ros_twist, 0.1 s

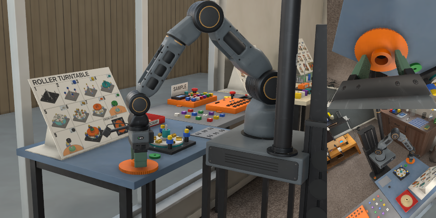R 358 315 28, 0 -1 -100, 72 -70 0, 63. Base. Camera -470 1409 496, 54 -81 -22, -83 -56 0

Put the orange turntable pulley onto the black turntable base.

twist: {linear: {x: -0.005, y: -0.004, z: -0.002}, angular: {x: -0.02, y: 0.02, z: 0.00}}
gripper: {position: 0.023}
cmd_vel: {linear: {x: 0.000, y: 0.000}, angular: {z: 0.00}}
